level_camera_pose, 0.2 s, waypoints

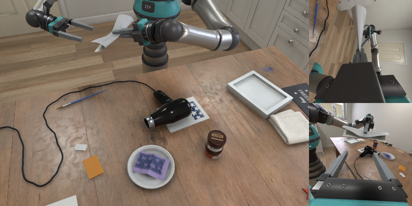R -274 514 839, 95 11 -31, -31 -4 -95, 80. L -136 474 776, -85 31 42, -28 -95 14, 2. Camera 744, 1 74 67, 100 -1 0
R431629460595511469469496405080 L466619444415531542472405514002

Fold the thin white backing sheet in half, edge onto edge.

R434628457594500467468522408080 L466619444415531542472405514000
